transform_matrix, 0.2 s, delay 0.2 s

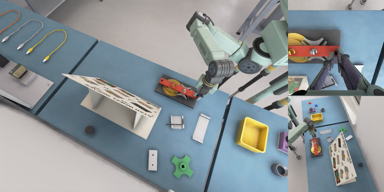R 524 181 68, 0 0 -100, -90 44 0, 8. Base. Camera 823 507 776, -1 -40 -92, -100 -2 2
matrix: -0.437 -0.899 0.002 0.524 -0.899 0.437 -0.003 0.181 0.002 -0.003 -1.000 0.068; gripper: 0.008
base: 0.000 0.000 0.000

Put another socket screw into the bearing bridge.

matrix: -0.437 -0.899 0.002 0.525 -0.899 0.437 -0.003 0.181 0.002 -0.003 -1.000 0.065; gripper: 0.006
